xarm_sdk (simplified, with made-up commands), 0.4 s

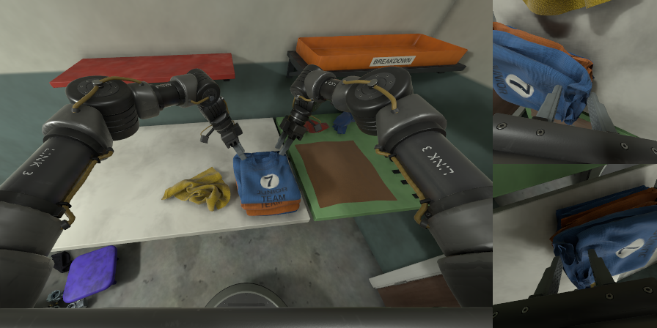R 634 -136 906, -30 39 -87, -95 -15 26, 42. L 611 16 906, -16 -46 -87, 96 14 -25, 43. Base. Head 0 49. Camera 128 0 1391, 66 0 -75, 0 -100 0
right.set_servo_cartesian([634.4, -136.3, 906.3, 163.6, 24.8, -88.1])
right.set_gripper_position(328)
left.set_servo_cartesian([611.1, 15.6, 905.6, -163.9, 24.9, 105.5])
left.set_gripper_position(329)
base.move(0.0, 0.0, 0.0)
head.move(-0.1, 48.6)

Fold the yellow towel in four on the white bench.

right.set_servo_cartesian([658.7, -131.3, 939.3, 175.5, 25.8, -83.4])
right.set_gripper_position(374)
left.set_servo_cartesian([635.4, 19.9, 941.4, -175.6, 25.6, 100.5])
left.set_gripper_position(367)
